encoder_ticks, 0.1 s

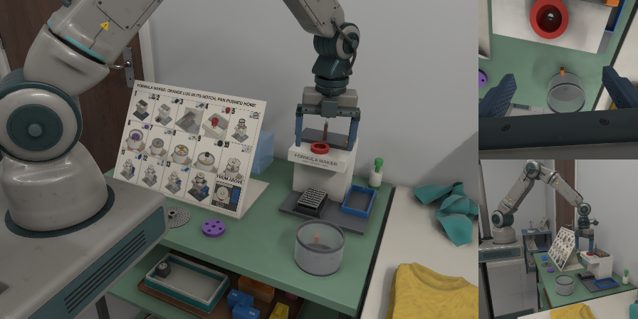R joints 40 39 7 96 -6 46 -47, 504 -313 216, 0 1 -100, 27 -96 0, 102. Torso joints 615. Base. Camera -264 -489 582, 79 40 -47, 45 -89 0
2506,2492,2127,3137,1983,2569,1516,102,615,0,0,2048

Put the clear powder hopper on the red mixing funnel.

2556,2472,2151,3180,1961,2548,1404,104,615,0,0,2048
